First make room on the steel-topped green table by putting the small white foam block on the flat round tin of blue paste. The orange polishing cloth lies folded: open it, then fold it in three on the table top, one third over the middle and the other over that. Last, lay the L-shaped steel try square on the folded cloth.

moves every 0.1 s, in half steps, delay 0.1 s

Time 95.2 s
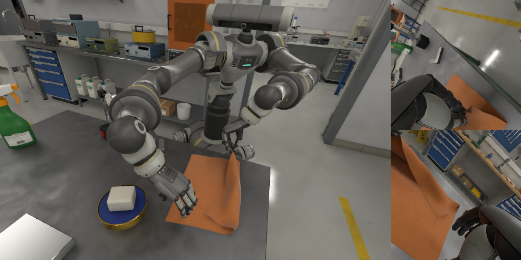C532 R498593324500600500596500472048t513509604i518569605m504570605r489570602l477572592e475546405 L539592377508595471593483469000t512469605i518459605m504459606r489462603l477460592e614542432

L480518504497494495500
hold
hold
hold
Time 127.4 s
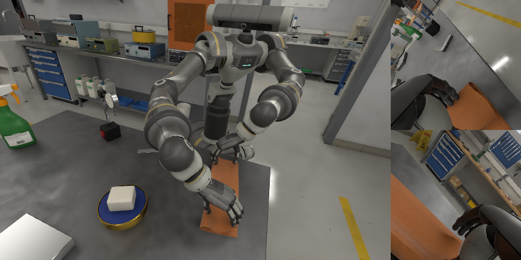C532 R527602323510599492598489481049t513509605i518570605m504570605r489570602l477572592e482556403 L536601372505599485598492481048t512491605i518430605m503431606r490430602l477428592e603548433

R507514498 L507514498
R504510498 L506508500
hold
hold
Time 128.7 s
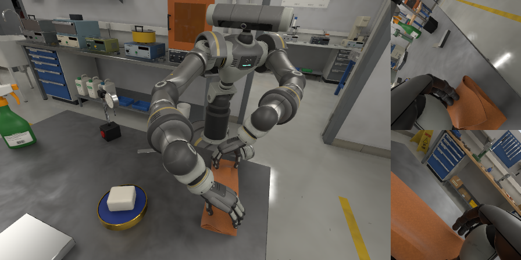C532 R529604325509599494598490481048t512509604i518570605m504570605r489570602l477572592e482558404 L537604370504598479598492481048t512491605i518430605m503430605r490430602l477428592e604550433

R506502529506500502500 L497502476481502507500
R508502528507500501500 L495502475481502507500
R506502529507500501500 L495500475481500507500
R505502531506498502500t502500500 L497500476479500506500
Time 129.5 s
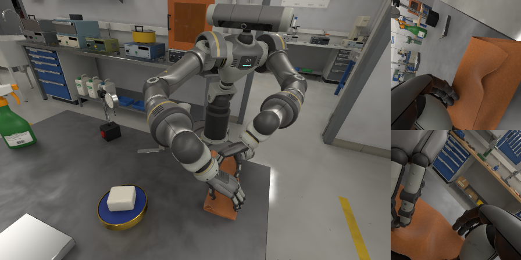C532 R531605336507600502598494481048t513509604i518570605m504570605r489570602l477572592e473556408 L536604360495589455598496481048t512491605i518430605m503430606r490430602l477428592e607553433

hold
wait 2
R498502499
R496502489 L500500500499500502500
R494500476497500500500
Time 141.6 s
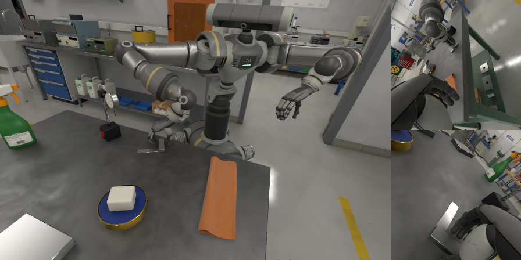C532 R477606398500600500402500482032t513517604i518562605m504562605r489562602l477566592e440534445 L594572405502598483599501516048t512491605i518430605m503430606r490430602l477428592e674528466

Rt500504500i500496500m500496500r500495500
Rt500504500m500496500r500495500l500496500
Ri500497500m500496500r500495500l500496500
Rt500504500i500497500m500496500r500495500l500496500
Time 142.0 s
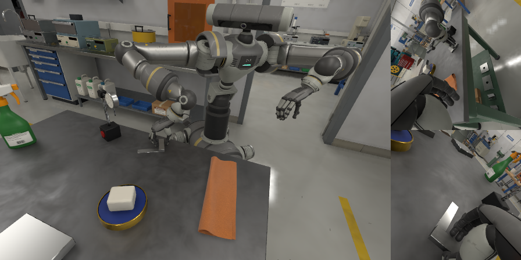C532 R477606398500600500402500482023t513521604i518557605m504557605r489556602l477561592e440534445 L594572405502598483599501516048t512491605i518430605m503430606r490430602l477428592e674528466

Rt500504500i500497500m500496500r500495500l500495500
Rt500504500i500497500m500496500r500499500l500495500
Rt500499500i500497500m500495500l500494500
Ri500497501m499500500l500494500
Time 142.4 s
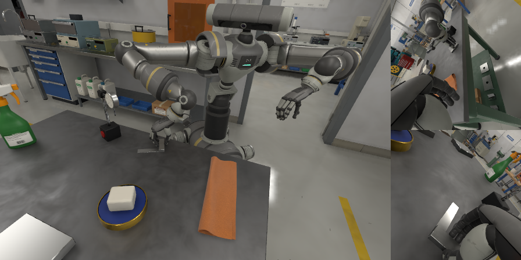C532 R477606398500600500402500482018t513523605i518554605m504553605r489553603l477555592e440534445 L594572405502598482599501516048t512491605i518430605m503430606r490430602l477428592e674528466

Ri500496501l500494500
Rt500503500i500501500m500499500r500499500
Rt501514496i500495497m500495498r500498499
Rt502525491i499489495m501492497r500496499
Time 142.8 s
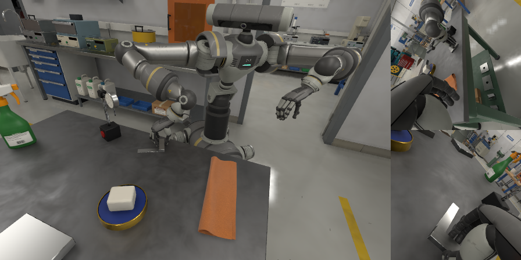C532 R477606398500600500402500482018t513522605i518553606m503553606r489553602l476549592e440534445 L594572405502598483599501516048t512491605i518430605m503430606r490430602l477428592e674528466

Rt503530487i499485494m500491496r500495498
Rt502528488
Ri500484494m500491496r501496499
hold
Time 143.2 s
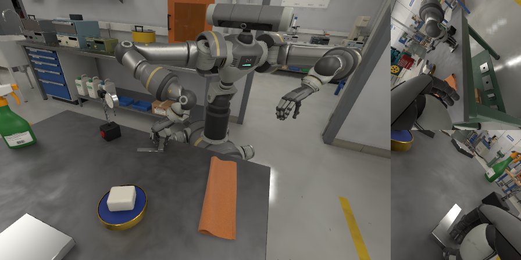C532 R477606398500600500402500482014t514526604i517553605m503552605r489551602l476548592e440534445 L594572405502598483599501516048t512491605i518430605m503430606r490430602l477428592e674528466

Rm501491496
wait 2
R500484500
R500458500
R504438498500496500500
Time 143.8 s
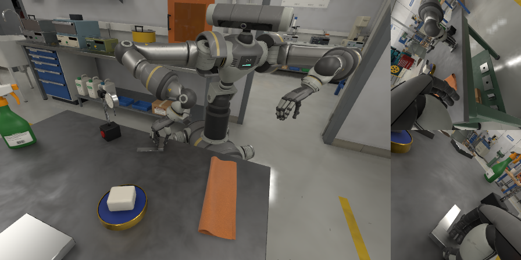C532 R477604398500600500402500482014t514526604i518553605m503552605r490551602l476548592e440534445 L594572404502598483599501516048t512491605i518430605m503430606r490430602l477428592e674528466

R511428494500492500500
R524438481500486500500
R542460467500476500500
R554480459500468500500
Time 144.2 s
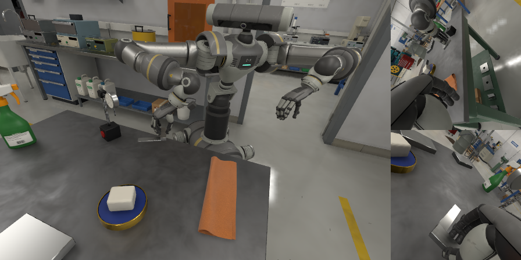C532 R481590395500600499404500474014t514526604i518553605m503552605r490551602l476548592e439532447 L594572405502598482599501516048t512491605i518430605m503430606r490430602l477428592e674528466

R557492459500464500500t500527488
R557496459500464500500
R557498459500466500500
R555496458499466502500
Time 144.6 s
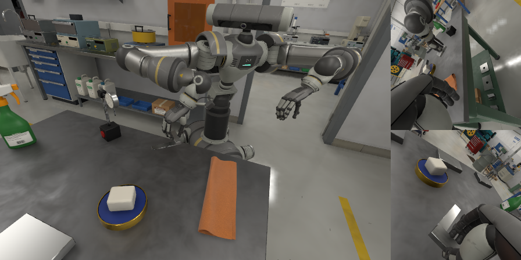C532 R494588386500600500414500449014t514526604i518553605m503552605r490551602l476548592e443536437 L594572405502598482599501516048t512491605i518430605m503430606r490430602l477428592e674528466

R555496458499466502500
R557496459498466499500
R557496459498466499500
R555496458500466500500e529508464
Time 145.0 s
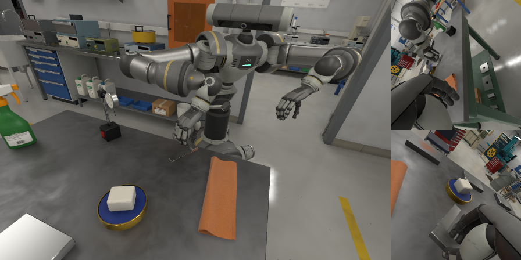C532 R506588377500600500430500428014t514526604i518553605m503552605r490551602l476548592e449540428 L594572405502598482599501516048t512491605i518430605m503430606r490430602l477428592e674528466

R557498459500466500500e527502465
R557496459498466499500t499527488i499485494m501490496r500496498
R557496459498466499500
R554496459500464500500
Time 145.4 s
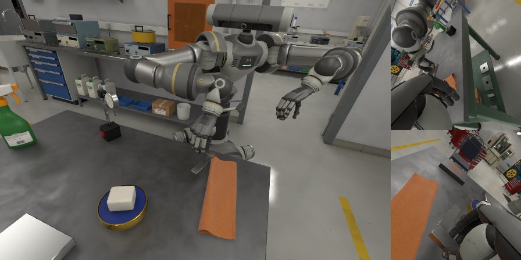C532 R518587367500600500451500413014t514526604i518553605m503552605r490551602l476548592e455542421 L594572405502598483599501516048t512491605i518430605m503430606r490430602l477428592e674528466

R554498459500464500500
R552508461498468499500
R546524466498474499500
R530538478499482502500
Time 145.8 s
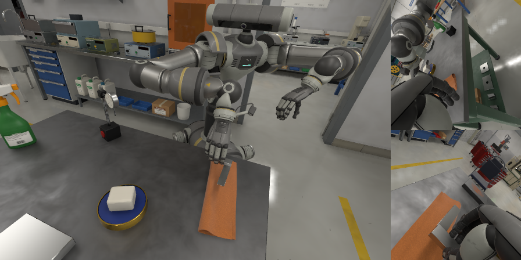C532 R530589358500600500475500403014t514526604i518553605m503552605r489551602l476548592e462544414 L594572405502598482599501516048t512491605i518430605m503430606r490430602l477428592e674528466

R512544492
R503534500498498499500
hold
hold
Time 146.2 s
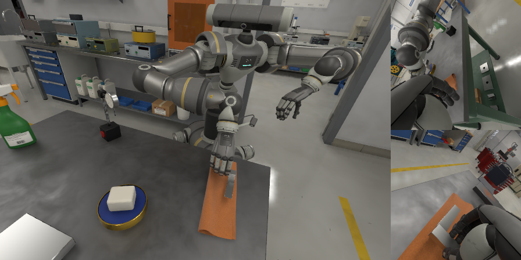C532 R533597356500600499481499402014t514526604i518553605m503552605r489551602l476548592e464547413 L594572404502598483599501516048t512491605i518430605m503430606r490430602l477428592e674528466

R500500500500500500500
R498512499500494500500
R498524499500490500500
R497526500500492500500
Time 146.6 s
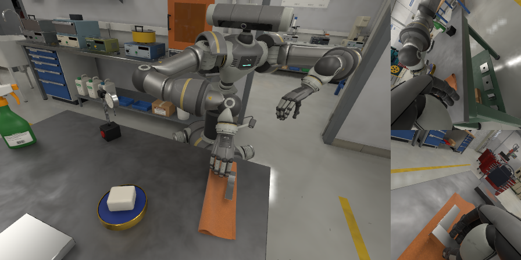C532 R533599356500600500484500401014t514526604i518553605m503552605r489551602l476548592e464548413 L594572405502598483599501516048t512491605i518430605m503430606r490430602l477428592e674528466

R500522500500494500500
R500518500t498527488m501490495r501497499
R500514500
R500508500
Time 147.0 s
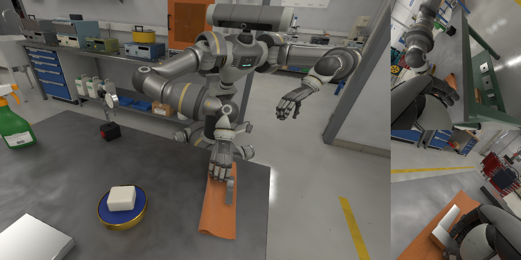C532 R533604356500600500488500401014t513526604i518553605m504552605r490551602l476548592e463549414 L594572405502598483599501516048t512491605i518430605m503430606r490430602l477428592e674528466

hold
hold
Rt499524490i499487496m500490496
R500500500t499511496i500494498m500496498r500498499
Rt500499500i501500500m501500500r500501500
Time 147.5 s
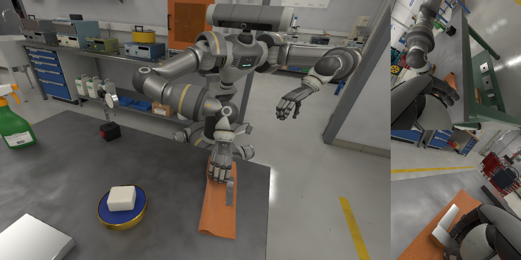C532 R533604356500600500488500401015t513526604i518553605m504552605r490552602l476548592e464550414 L594572405502598483599501516048t512491605i518430605m503430606r490430602l477428592e674528466

Ri500501500m500501500l500501500
Rm500501500r500501500
Rt500501500i500501500m500501500r500501500l500502500
Rt500499500i500502500m500502500r500502500l500503500
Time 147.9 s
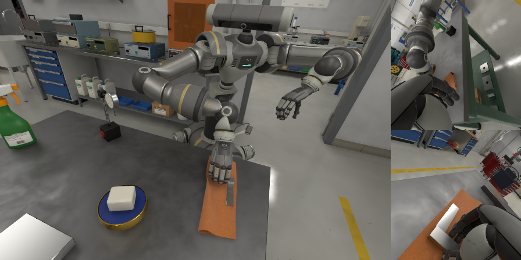C532 R533605356500600500488500401019t513523604i518554605m504554606r490553602l476549592e464550414 L594572405502598482599501516048t512491605i518430605m503430606r490430602l477428592e674528466

Rt500495500i500506500m500505500r500506500l500506500
Rt500491500i500509500m500509500r500510500l500512500
Rt500491500i500510500m499510500r500511500l500512500
Ri500506500l500511500
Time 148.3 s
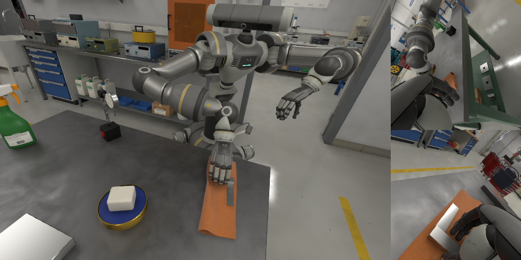C532 R533604356500600500488500401031t513517604i518561605m504560606r490560602l476558592e464550414 L594572405502598483599501516048t512491605i518430605m503430606r490430602l477428592e674528466

Rl501507499
Rt500499500
hold
Rl500501500
hold
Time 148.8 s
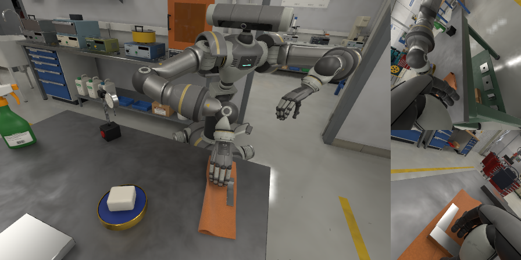C532 R533604356500600500488500401040t513513604i518565605m503566606r490566602l477568592e464550414 L594572405502598483599501516048t512491605i518430605m503430606r490430602l477428592e674528466

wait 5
R500488500
R500470500e494482500
R500452500
R499442502
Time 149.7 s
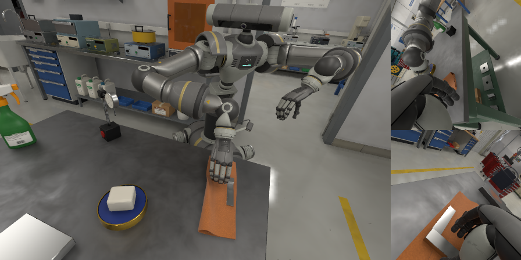C532 R533600356500600499488500401040t513513604i518565605m503566606r490566602l477568592e463548414 L594572405502598483599501516048t512491605i518430605m503430606r490430602l477428592e674528466

R500438506
R501434508
R501432517
R503432527
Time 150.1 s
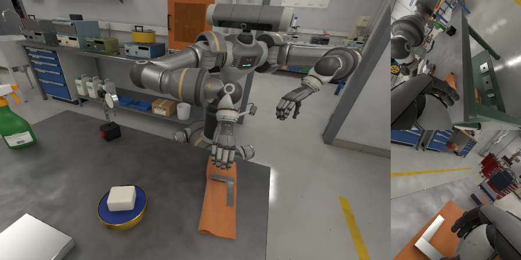C532 R533586358500600499488500401040t513513604i518565605m503566606r490566602l477568592e462544414 L594572405502598483599501516048t512491605i518430605m503430606r490430602l477428592e674528466

R503440527
R503452524
R503470515
R500488506
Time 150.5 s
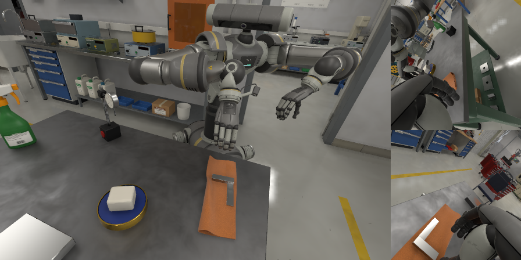C532 R534574363500600499488499401040t513513604i518565605m503566606r490566602l477568592e461541414 L594572405502598483599501516048t512491605i518430605m503430606r490430602l477428592e674528466

hold
hold
R499526492t500501500i500499500m500499500l500499500
R499554480t500503500r500498500l500498500e500508500
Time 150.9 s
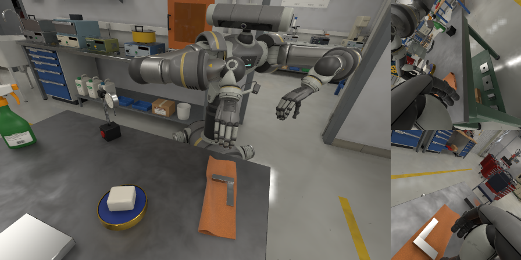C532 R533574363500600499488499401040t513513604i518565605m503566606r490566602l477568592e461540414 L594572405502598483599501516048t512491605i518430605m503430606r490430602l477428592e674528466

R495576472500502500500t500510499i500495499m500497499
R495582469t500502500i500499500m500499500
R497576479
R498564487
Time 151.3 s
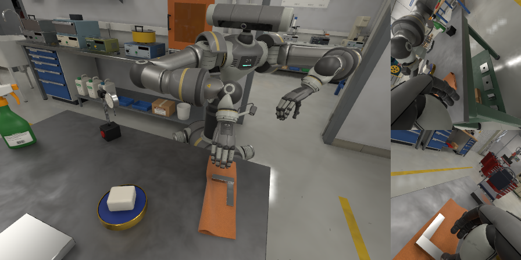C532 R533590358500600500487500401033t513518604i518563605m503564605r490564602l477566592e462544414 L594572405502598483599501516048t512491605i518430605m503430606r490430602l477428592e674529466

R498552493t500498500
R500542497500502500500
R500536500
R500530500
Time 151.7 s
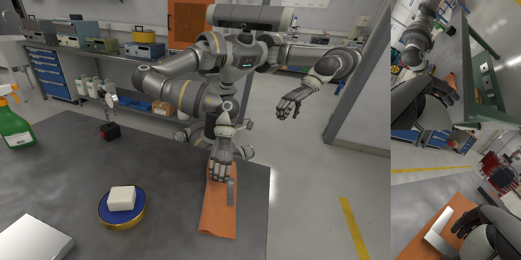C532 R532601356500600500486500401036t513515604i518564605m503564605r490564602l477566592e463548414 L594572405502598482599501516048t512491605i518430605m503430606r490430602l477428592e674528466

R500518500
R500506500
hold
hold
Rt500503500i500497500m500496500r500497500l500496500
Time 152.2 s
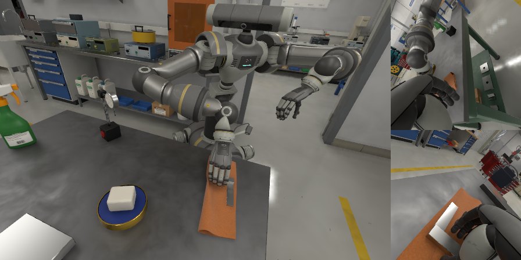C532 R532605356500600500486500401036t513515604i518564605m503564605r490564602l477566592e463549414 L594572405502598482599501516048t512491605i518430605m503430606r490430602l477428592e674528466

Rt500505500i500495500m500494500r500495500l500494500
Ri500495500
Rt500504500i500495500m500494500r500495500l500495500
Rt500504500i500495500m500494500r500495500l500495500
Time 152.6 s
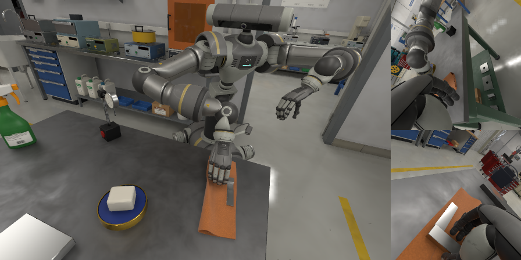C532 R532605356500600500486500401027t513519604i518559605m503558606r490559602l477560592e463549414 L594572405502598483599501516048t512491605i518430605m503430606r490430602l477428592e674528466

Ri500495500m500494500r500495500l500495500
Rt500504500i500495500m500494500r500495500l500495500
Rt500504500i500495500m500499500r500495500l500495500
Rt500499500i500494500r500495500l500495500
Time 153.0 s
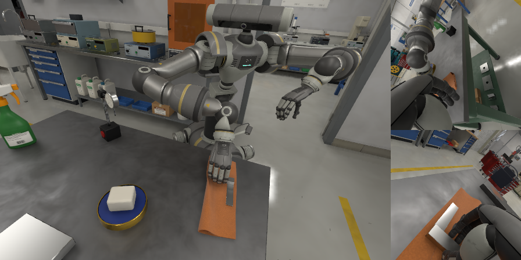C532 R532605356500600500486500401018t513523605i518553606m503552606r490553602l477554592e463549414 L594572405502598483599501516048t512491605i518430605m503430606r490430602l477428592e674528466

Rt500506499i500497499m500497499r500494500l500495500
Rt501518494i499491496m500493497
Rt503529488i499488494m501491496r500497499
Rt503530487i499486494r500496498
